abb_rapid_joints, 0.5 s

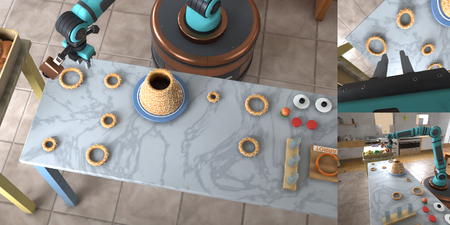R joints 23 14 85 0 81 -10, 742 -291 178, 0 1 -100, 23 97 1, 30. Camera 1485 315 1620, -41 -15 -90, -33 95 -1
MoveAbsJ [23.3,14.0,84.9,0.4,80.7,-10.0], vmax, fine, tool0;
g_MoveTo 29.7;

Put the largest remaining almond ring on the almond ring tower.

MoveAbsJ [26.6,17.7,88.9,0.3,73.3,-11.9], vmax, fine, tool0;
